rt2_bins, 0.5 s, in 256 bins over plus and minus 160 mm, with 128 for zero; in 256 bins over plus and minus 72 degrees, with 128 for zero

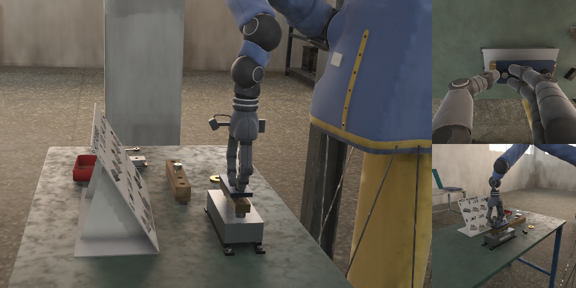R 637 278 156, 0 1 -100, -26 -97 -1, 16, tips 0 -20 176, 15 19 178, -15 18 178. Base. Camera 1184 1356 604, -39 -88 -29, -92 39 5

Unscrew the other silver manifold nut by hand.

0 129 126 128 128 128 29 228 128 128 128 128 128 128 128 128 128 128 128 128
